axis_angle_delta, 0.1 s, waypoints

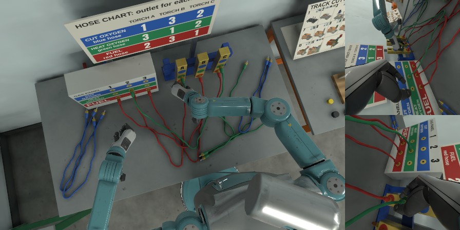R 591 95 142, 47 -38 -80, 60 80 -3, 10, tips 15 29 125, 15 65 126, 7 44 74. L 448 402 255, 57 30 -77, -47 88 0, 10, tips 15 -29 124, 15 -64 126, 7 -43 74. Base. Camera 268 243 1274, 18 -5 -98, -27 -96 0

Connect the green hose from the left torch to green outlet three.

right position: -1.2 -0.5 2.9; rotation: 0.17 -0.44 0.88 0.3; gripper: 1.0; thumb: 0.0 0.0 0.0; index: 0.0 0.1 -0.1; middle: 0.0 0.0 0.0
left position: -0.1 0.0 0.0; rotation: 0.10 -0.08 -0.99 0.7; gripper: 1.0; thumb: 0.0 0.0 0.0; index: 0.0 -0.1 0.0; middle: 0.0 0.0 0.0
base: 0.0 0.0 0.0
